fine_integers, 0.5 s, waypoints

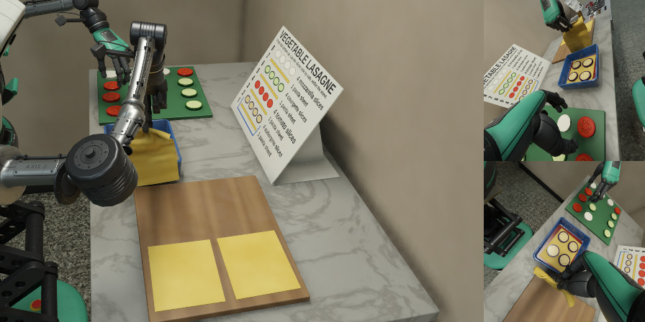R 439 -68 176, -3 -43 -90, 6 90 -43, 0, tips 16 43 125, 25 49 125, 6 50 126, -10 43 56, -22 42 51. L 399 310 122, 1 -1 -100, -57 82 -1, 61, tips 15 -8 124, 24 -85 125, 6 -85 125, -10 -40 66, -21 -40 59. Base. Camera 317 -1045 771, 28 77 -57, 95 -30 6
43903,-6814,17601,-992,-30446,6919,0,1621,4337,12549,2488,4899,12534,559,4961,12636,-1040,4274,5594,-2186,4195,5109,39915,31003,12228,-9370,29967,-198,6143,1494,-848,12436,2384,-8499,12522,624,-8482,12493,-993,-4043,6615,-2097,-3956,5900,0,0,0

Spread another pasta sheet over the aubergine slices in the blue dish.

43998,-3089,14620,-1000,-30283,7474,0,1861,7617,11044,1860,3314,11867,447,3434,11665,-1016,4243,5610,-2125,4121,5131,39740,32761,12280,-9379,29967,-205,6160,1502,-786,12436,2380,-8459,12521,621,-8497,12496,-994,-4046,6630,-2155,-3953,5828,4,-11,0
